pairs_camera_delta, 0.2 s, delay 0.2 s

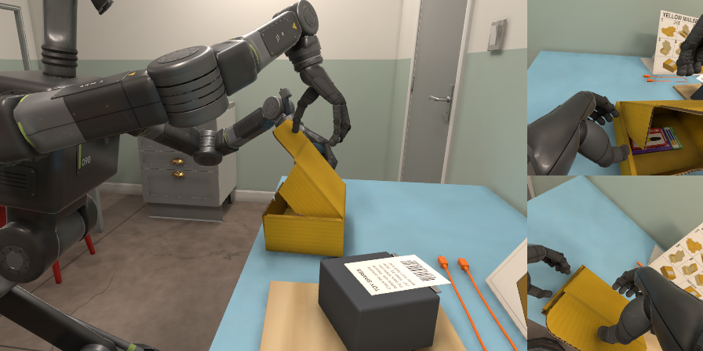R 109 -90 783, -27 91 32, 95 31 -7, 67, tips 16 6 124, 21 87 126, 4 88 125, -12 88 121, -27 90 109. L 124 -13 925, -11 88 -46, -99 -8 8, 49, tips 15 -15 124, 21 -79 125, 4 -79 125, -13 -80 122, -28 -82 110. Base. Camera 356, 0 -96 -29

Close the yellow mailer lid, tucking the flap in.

R: position x=+0 y=+0 z=+0 rotation rx=+0.0 ry=+0.0 rz=-0.1 grip=+1 thumb thumb_x=-1 thumb_y=-1 thumb_z=+0 index index_x=+0 index_y=+0 index_z=+0 middle middle_x=+0 middle_y=+0 middle_z=+0 ring ring_x=+0 ring_y=+0 ring_z=+0 little little_x=+0 little_y=+0 little_z=+1 | L: position x=-2 y=+9 z=-9 rotation rx=+0.2 ry=+2.4 rz=+0.3 grip=+1 thumb thumb_x=+0 thumb_y=+0 thumb_z=+0 index index_x=+0 index_y=+0 index_z=+0 middle middle_x=+0 middle_y=-1 middle_z=+0 ring ring_x=+0 ring_y=+0 ring_z=+0 little little_x=+0 little_y=+0 little_z=+0 | base forward=+0 left=+0 turn_left=+0.0
